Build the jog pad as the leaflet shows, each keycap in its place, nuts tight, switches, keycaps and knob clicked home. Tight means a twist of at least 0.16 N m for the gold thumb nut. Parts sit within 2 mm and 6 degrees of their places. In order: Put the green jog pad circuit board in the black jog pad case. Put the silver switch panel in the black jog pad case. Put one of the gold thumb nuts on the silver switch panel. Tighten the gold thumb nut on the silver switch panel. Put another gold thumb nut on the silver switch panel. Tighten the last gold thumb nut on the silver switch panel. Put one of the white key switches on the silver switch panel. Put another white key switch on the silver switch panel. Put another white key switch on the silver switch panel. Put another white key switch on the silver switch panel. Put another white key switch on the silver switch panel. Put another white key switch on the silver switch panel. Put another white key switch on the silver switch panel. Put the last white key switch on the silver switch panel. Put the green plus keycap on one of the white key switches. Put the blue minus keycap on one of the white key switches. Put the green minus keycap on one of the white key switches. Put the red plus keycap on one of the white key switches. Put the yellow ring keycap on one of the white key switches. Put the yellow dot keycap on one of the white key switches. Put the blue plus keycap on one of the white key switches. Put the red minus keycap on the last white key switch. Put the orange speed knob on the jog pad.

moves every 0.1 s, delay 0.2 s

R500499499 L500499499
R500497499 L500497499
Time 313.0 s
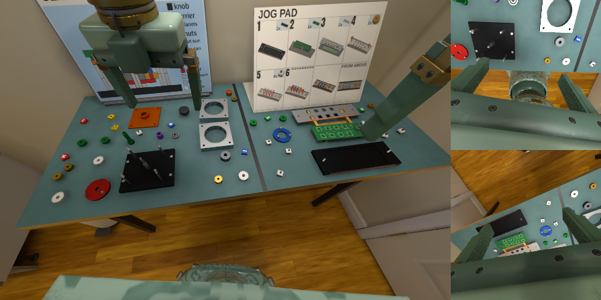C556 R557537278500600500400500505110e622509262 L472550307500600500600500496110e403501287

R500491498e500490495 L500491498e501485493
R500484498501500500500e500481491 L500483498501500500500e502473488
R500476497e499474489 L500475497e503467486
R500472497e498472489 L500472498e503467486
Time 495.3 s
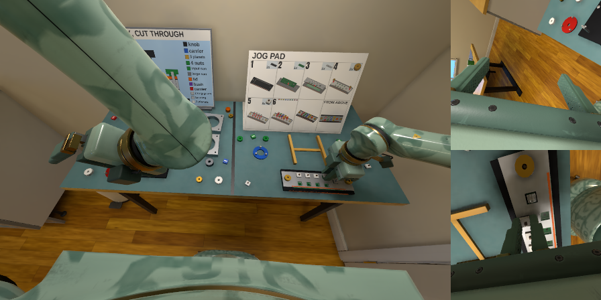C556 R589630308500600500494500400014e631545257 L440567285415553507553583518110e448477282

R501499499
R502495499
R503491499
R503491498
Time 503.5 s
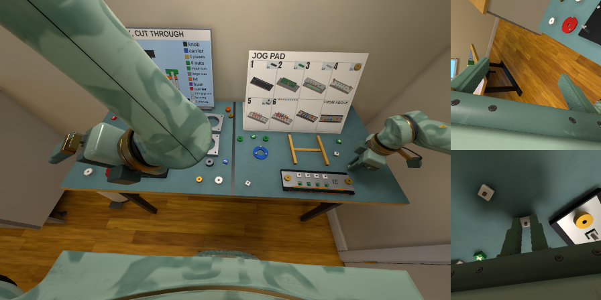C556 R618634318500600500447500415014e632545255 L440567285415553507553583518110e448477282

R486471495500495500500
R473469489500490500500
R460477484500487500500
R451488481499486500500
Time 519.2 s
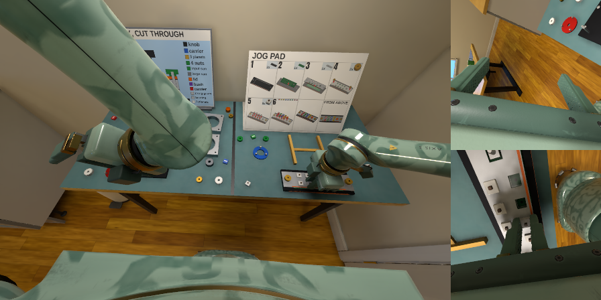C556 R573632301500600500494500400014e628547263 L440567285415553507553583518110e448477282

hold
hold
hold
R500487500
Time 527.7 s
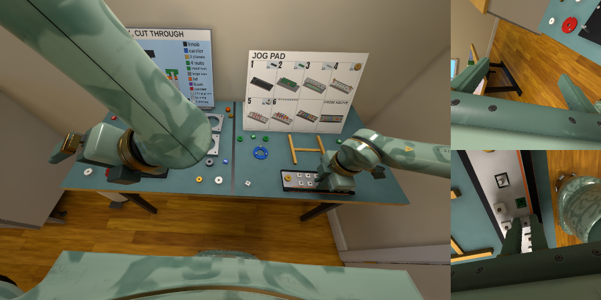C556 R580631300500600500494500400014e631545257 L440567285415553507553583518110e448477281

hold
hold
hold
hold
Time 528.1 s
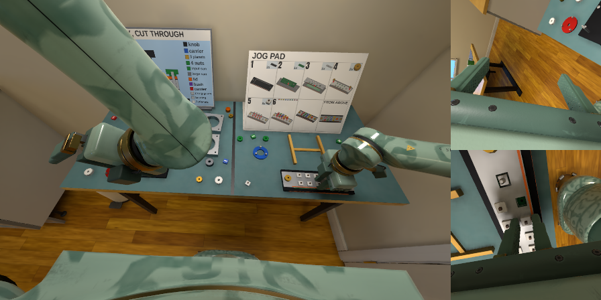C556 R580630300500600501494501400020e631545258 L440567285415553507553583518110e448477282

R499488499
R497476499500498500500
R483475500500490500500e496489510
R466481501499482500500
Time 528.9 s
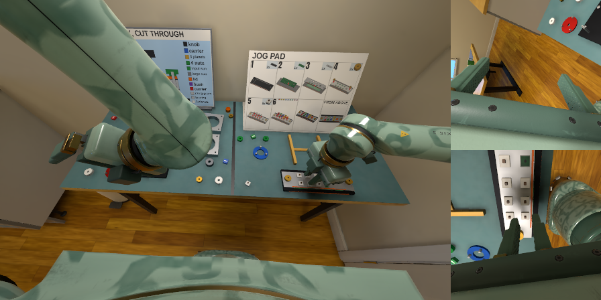C556 R565620301500600500522500402020e627541266 L440567285415553507553583518110e448477282

R446500502500474500500
R446499502500474500500
R445500501500475501500
R448501501500476501500
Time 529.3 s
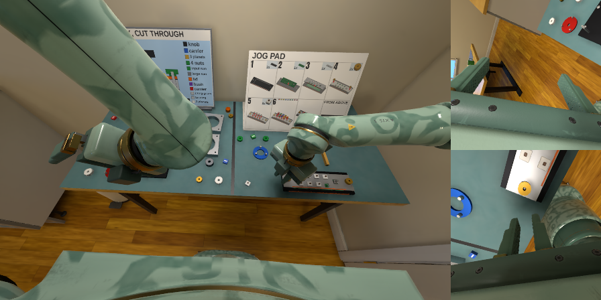C556 R542620302501600500557499418020e611542284 L440567285415553507553583518110e448477282

R459502501500480501500
R472503501500486501500
R486502500501493501500
hold
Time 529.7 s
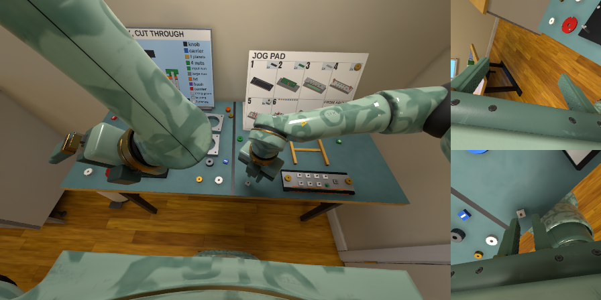C556 R522621303501600500580499440020e592543296 L440567285415553507553583518110e448477282

R499499500500500500500
R500499500
hold
R500501499500500500508
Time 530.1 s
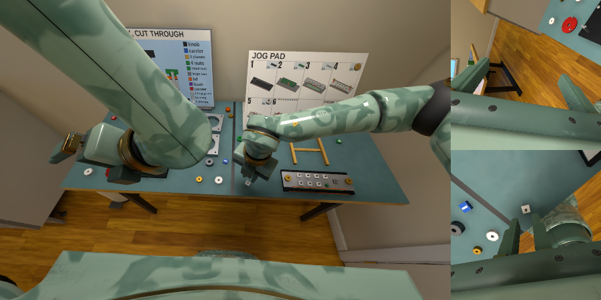C556 R520621303500600500582500443020e589543297 L440567285415553507553583518110e448477282

R500509499
R500518500500499500500
R500522500
R501522500501499501500
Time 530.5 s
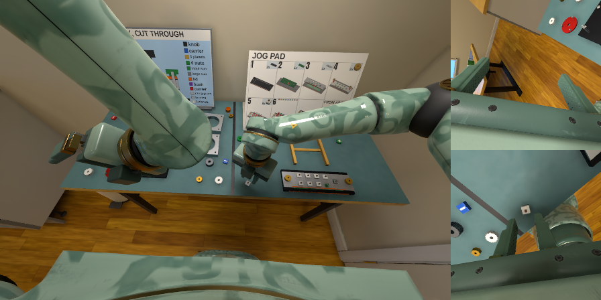C556 R520624303500600500582500443028e588544297 L440567285415553507553583518110e448477282

R501520500
R500515500
R499508499500500500500
hold
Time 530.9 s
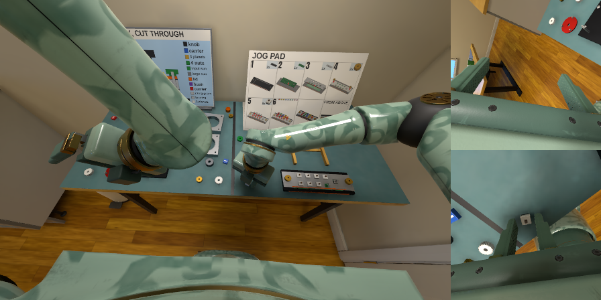C556 R520633303500600500583501445028e588550297 L440567285415553507553583518110e448477282

hold
hold
R500500500500500500472
hold
hold
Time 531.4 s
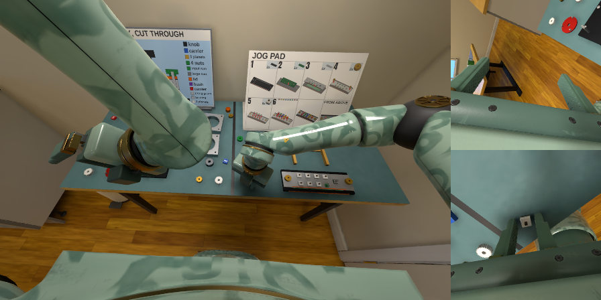C556 R520634303500600500583500445028e587552297 L440567285415553507553583518110e448477282

hold
R500494500e500493502
R500484499
R506475499500503500500
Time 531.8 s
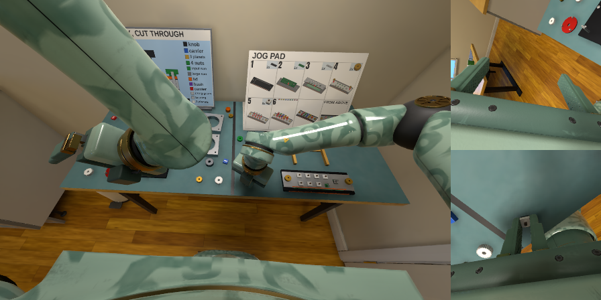C556 R520634303500600500583500444014e587552297 L440567285415553507553583518110e448477282

R516470498500510500500
R527474498500515500500
R537483498499518500500
R544491498499519500500
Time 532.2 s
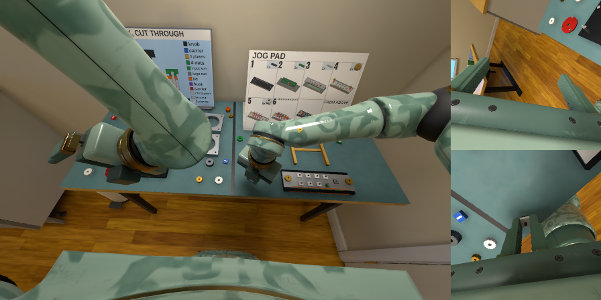C556 R524623302499600501578501437014e592545296 L440567285415553507553583518110e448476281

R546496497499519499500
R547498497500518499500
R547500497500518499500e536495468
R547500497500518500500e532495466
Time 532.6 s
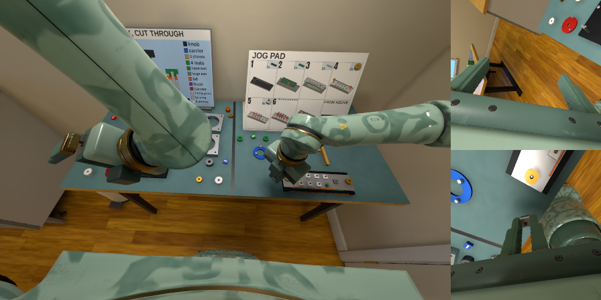C556 R543620301499600500558500418014e608542286 L440567285415553507553583518110e448476282

R546500498500518500500
R546500497500518500500
R547500497500519499500
R546500498500518499500
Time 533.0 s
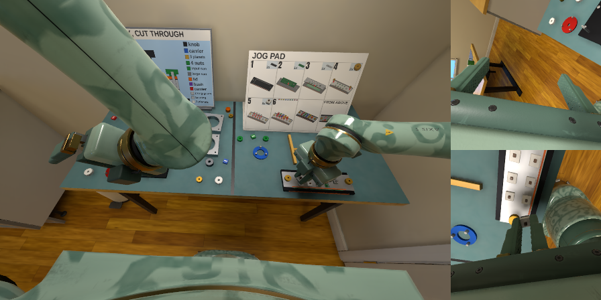C556 R563620301499600501534501406014e623541272 L440567285415553507553583518110e448477282

R545501498499518500500
R543503498499517500500
R538507498500516499500
R525510499500512499500
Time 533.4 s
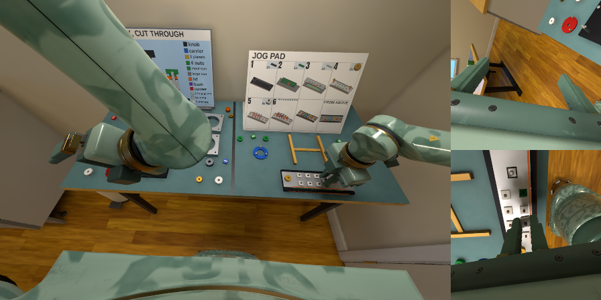C556 R582621299499600500508500400014e632541255 L440567285415553507553583518110e448477282

R508512500
R497511501
R494510502
R496507501
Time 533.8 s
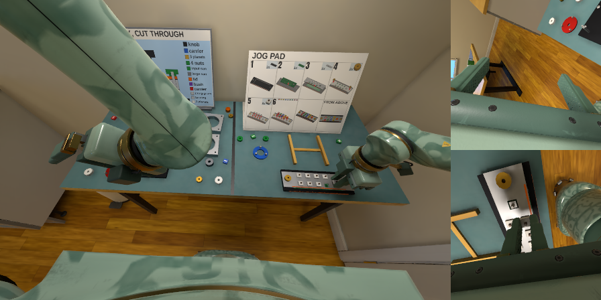C556 R590625299500600500494500400014e635541249 L440567285415553507553583518110e448477282

hold
hold
hold
R498502500501500500500e499498503
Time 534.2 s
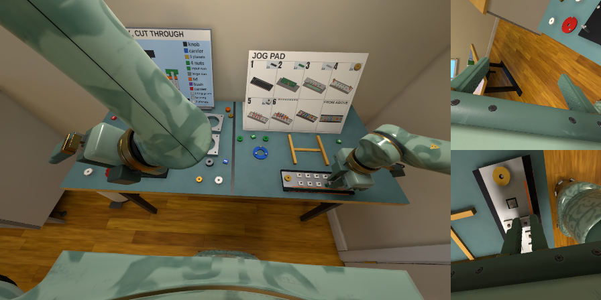C556 R589628299500600500495500400014e634543251 L440567285415553507553583518110e448477282

R497505500501500501500
R496506500
R497506500
R499505500
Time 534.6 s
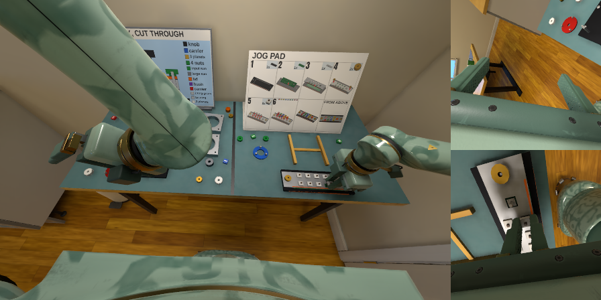C556 R588629300499600501495501400014e634542251 L440567285415553507553583518110e448477282

R500504500
hold
R500500499
hold
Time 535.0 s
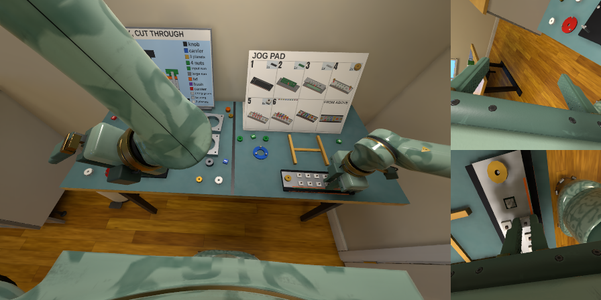C556 R588631300499600501495501400014e633543253 L440567285415553507553583518110e448477282

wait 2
R500503500
R500506500
R500509500
R500511500
hold
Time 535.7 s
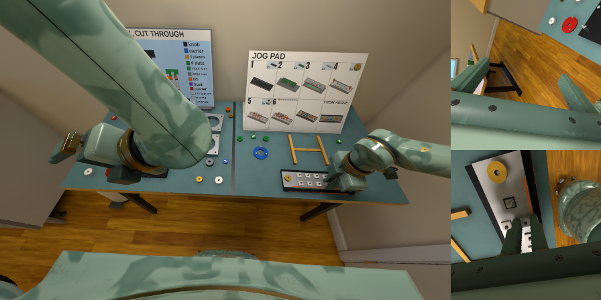C556 R588631300500600501495501400014e633543253 L440567285415553507553583518110e448477282

hold
R500506500
R500503500
R500500500
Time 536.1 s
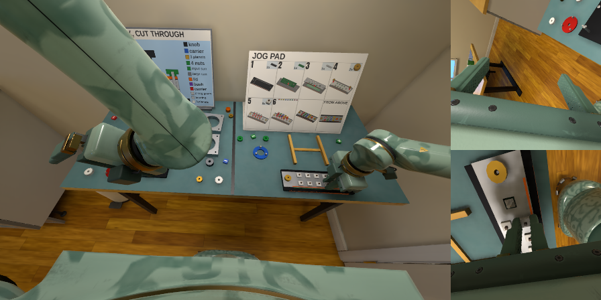C556 R588632300500600501495501400014e633544253 L440567285415553507553583518110e448477282

R500497500
hold
hold
R500497500500500499510
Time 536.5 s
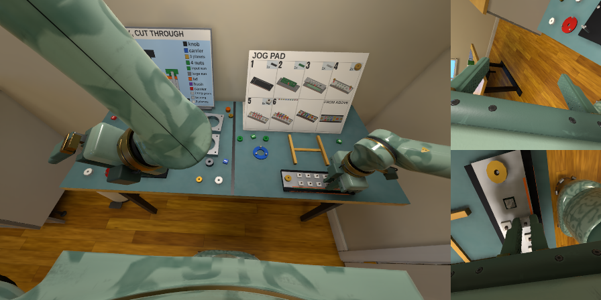C556 R588631299499600500495500400014e633543252 L440567284415553507553583518110e448476281

R500497500500500500506
hold
hold
hold
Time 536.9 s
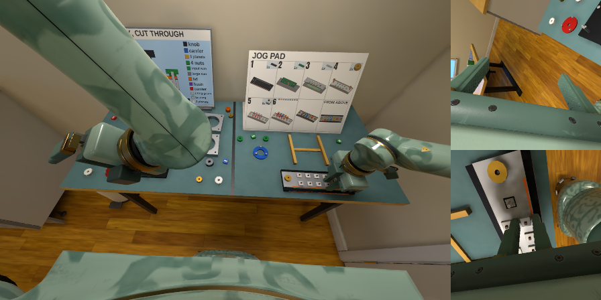C556 R588631300499600500495500400020e633543253 L440567285415553507553583518110e448477282

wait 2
R500488499
R501476501500499499500
R509474513500495499500
R518480527500490500500
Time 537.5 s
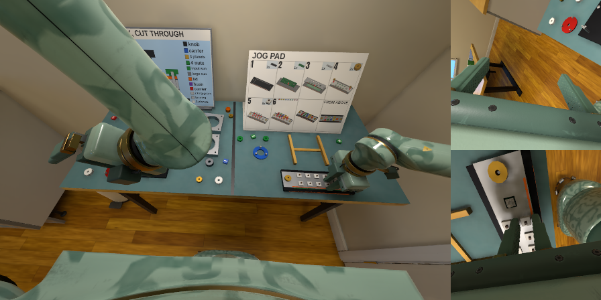C556 R588629300499600500495500400020e633543252 L440567285415553507553583518110e448477282

R524488538500487500500
R527494542500486500500e493494518
R529497544501486500500e491495521
R530498544501487500500
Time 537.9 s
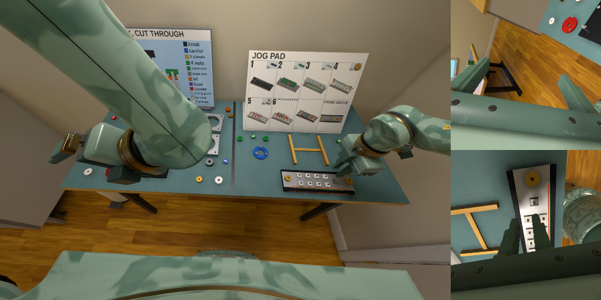C556 R594620310500600500507500400020e633540253 L440567285415553507553583518110e448477282

R530499544501486499500
R529500544501486499500
R529501545501486499500
R528502542501487499500
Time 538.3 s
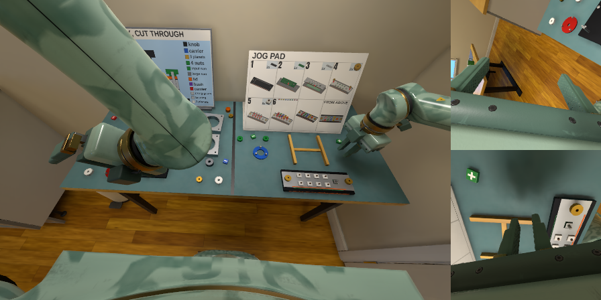C556 R607620328499600500527500404020e628539263 L440567285415553507553583518110e448477282

R523504534501489499500
R515505522501493499500
R508504511501496499500
hold
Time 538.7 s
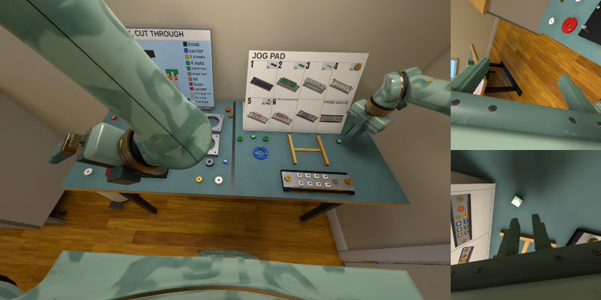C556 R618621345499600499544500410020e619542276 L440567285415553507553583518110e448477282

hold
hold
R500500500501493499511
R500500500501485499500
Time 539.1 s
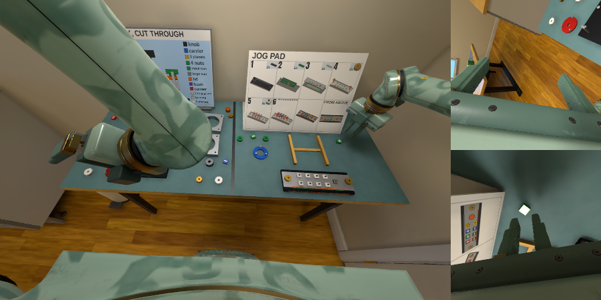C556 R620622348499600500548500412020e616543279 L440567285415553507553583518110e448477282

R500500500500477500500
R499500500500472500500
R499501501500470499500
R499500501501471499500
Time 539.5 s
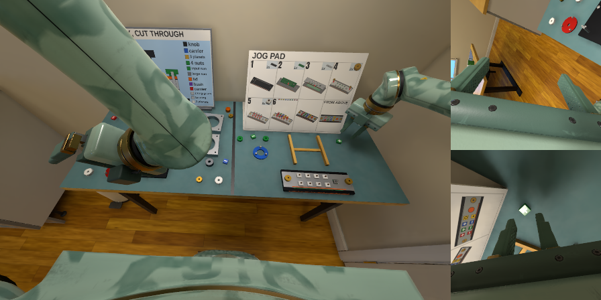C556 R620622348500600500564500423031e616543279 L440567285415553507553583518110e448477282

R499500500501477500500
R500500500500484500500
R500500500500492500500
R499500500500497500500
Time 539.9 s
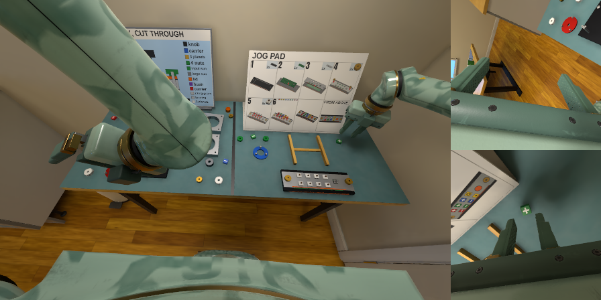C556 R620622348500600501589500455031e616543279 L440567285415553507553583518110e448477282

hold
R500499499
R500500499
R500508499
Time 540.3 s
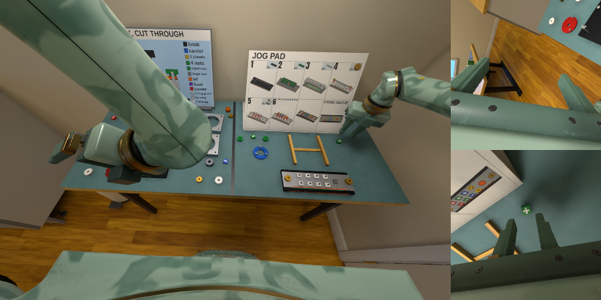C556 R619623348500600500592500462031e615543280 L440567285415553507553583518110e448477282

R500516499
R500521499
R500520500500501499500
R500518500
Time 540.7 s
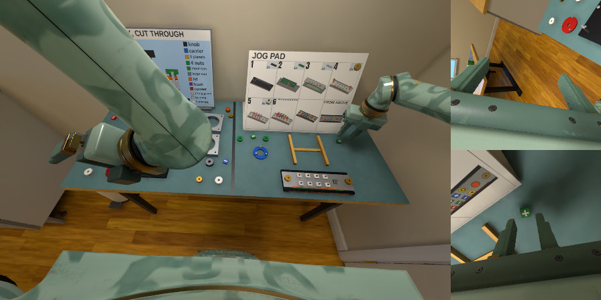C556 R620627348500600500592500462031e615545280 L440567285415553507553583518110e448477282

R499514500
R500508500
hold
hold
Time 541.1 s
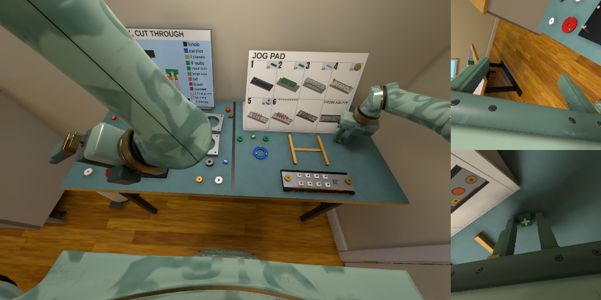C556 R619634348501600500592499461031e612550282 L440567285415553507553583518110e448477282

hold
R500499500500500500469
hold
hold
hold
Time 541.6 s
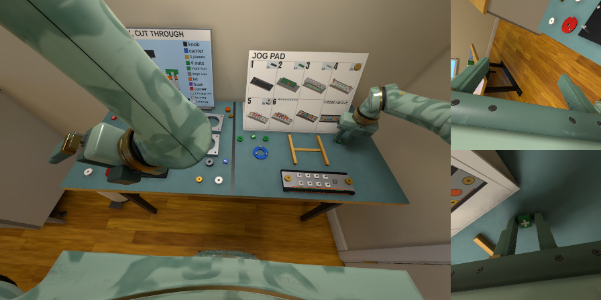C556 R620635348501600500592499461017e612550282 L440567285415553507553583518110e448477282

R500494499
R500484499
R495474495500498500500
R486468487500495500500
R475472479500493500500
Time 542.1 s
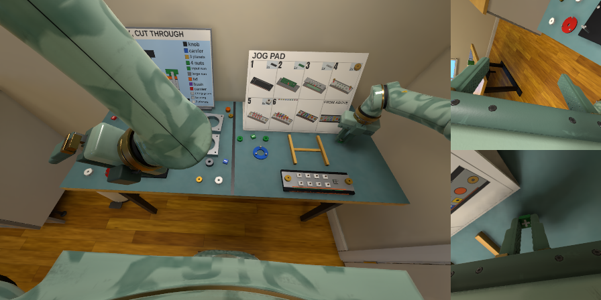C556 R620632348501600500592499461017e613548281 L440567285415553507553583518110e448477282

R466482471499492501500
R461491467499492501500e515486483
R459496465499492501500
R458499465499492500500
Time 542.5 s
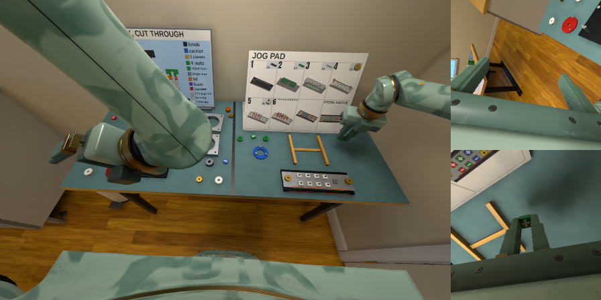C556 R610621341501600501595499470017e621540274 L440567285415553507553583518110e448477282

R459500465499492500500
R459501465499491501500
R459501465499491501500
R461502467499492500500
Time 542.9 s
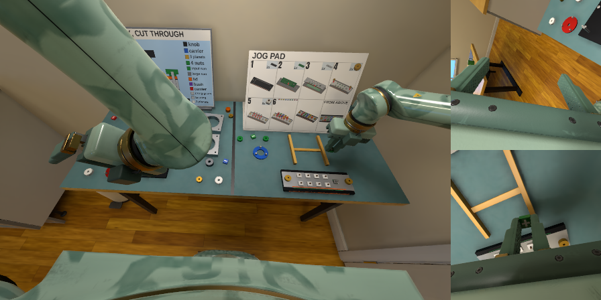C556 R593620327501600501598499481017e626537268 L440567285415553507553583518110e448477282

R466504471499493500500
R475507478499495501500
R487508487
R495509493
